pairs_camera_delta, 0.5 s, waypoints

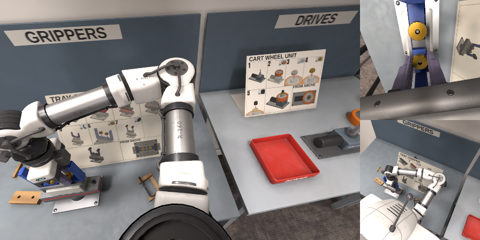R -343 171 496, 0 67 74, -31 -70 64, 25. Base. Camera 624, 0 -68 -74

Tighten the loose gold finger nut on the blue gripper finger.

position x=+1 y=+1 z=+0 rotation rx=+0.1 ry=+29.0 rz=+31.5 grip=-3 | base forward=+0 left=+0 turn_left=+0.0
